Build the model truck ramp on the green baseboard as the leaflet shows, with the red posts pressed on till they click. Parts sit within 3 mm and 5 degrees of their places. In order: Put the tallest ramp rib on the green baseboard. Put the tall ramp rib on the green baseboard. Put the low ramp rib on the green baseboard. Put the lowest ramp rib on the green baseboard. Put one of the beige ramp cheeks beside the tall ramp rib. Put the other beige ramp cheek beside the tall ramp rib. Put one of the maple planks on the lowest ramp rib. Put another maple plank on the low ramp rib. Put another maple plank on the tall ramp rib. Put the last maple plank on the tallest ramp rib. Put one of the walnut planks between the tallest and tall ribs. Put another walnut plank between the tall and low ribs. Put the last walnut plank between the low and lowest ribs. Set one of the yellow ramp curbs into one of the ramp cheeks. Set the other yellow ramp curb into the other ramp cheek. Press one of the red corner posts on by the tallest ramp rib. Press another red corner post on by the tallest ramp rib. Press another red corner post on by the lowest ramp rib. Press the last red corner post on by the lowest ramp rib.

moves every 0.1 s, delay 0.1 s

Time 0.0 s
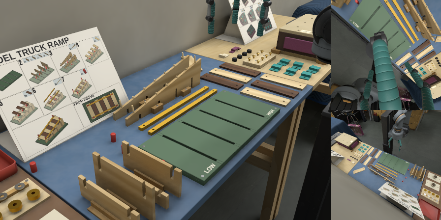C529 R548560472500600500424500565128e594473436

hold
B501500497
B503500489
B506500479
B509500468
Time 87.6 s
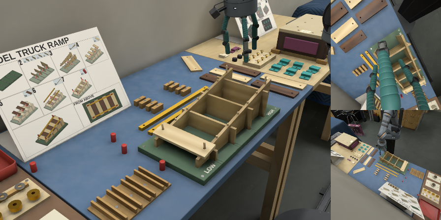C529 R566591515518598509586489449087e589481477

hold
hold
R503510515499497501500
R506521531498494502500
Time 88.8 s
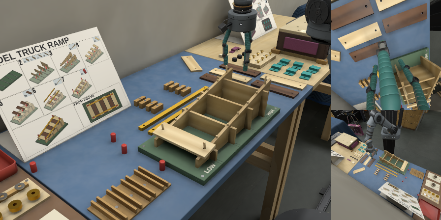C529 R575617552506600503596495472087e586495513

R508528542498493504500
R507526539499493504500
R504522527500495503500
R502518513500498502500
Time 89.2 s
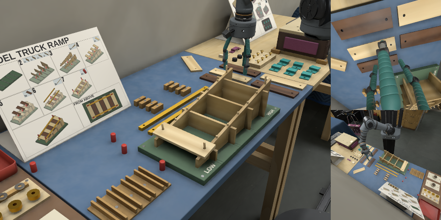C529 R578629570501600500599499483087e589506534

R500510504
hold
hold
hold
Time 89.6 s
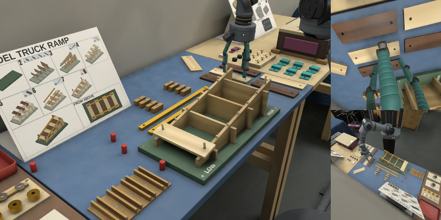C529 R579633572500600500599500484087e589510538

hold
hold
R499500500
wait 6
R499506500
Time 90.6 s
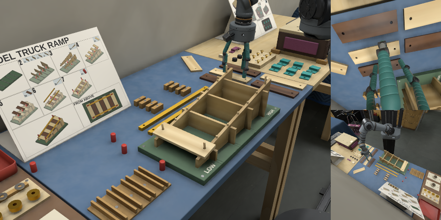C529 R578633572500600500599500484087e589510538

R499512500
R499513501
R500510501
R500509500
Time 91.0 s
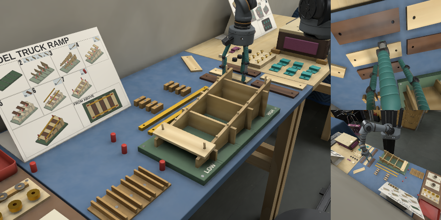C529 R578637572500600500599500484087e588513539

R500508500
hold
R500501500
hold
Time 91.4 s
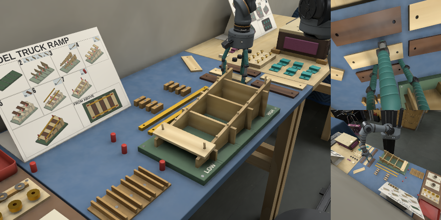C529 R578640572500600500599500484087e588515541

hold
R500500500500500500460
R500501500500500500460
R500500500500500500460
R500500500500500500460
R500500500500499500460
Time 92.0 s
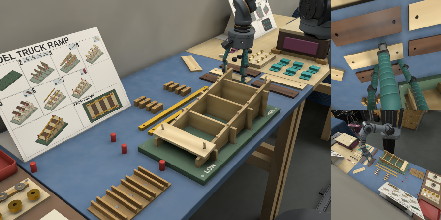C529 R578640572500600500599500484076e588515541

R500500500500499500490
R500500500500500500490
R500500500500500500490
R500495500
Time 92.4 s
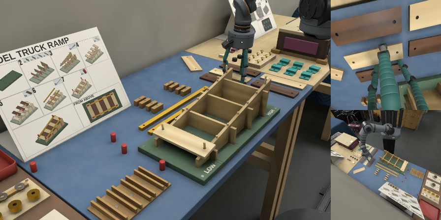C529 R578640572500600500599500484075e588515541

R500485500
R500481499
R500484499
R500491500
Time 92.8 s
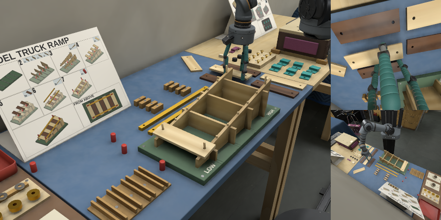C529 R578634572500600501599500485075e589510538

R500497500
hold
hold
R500482500
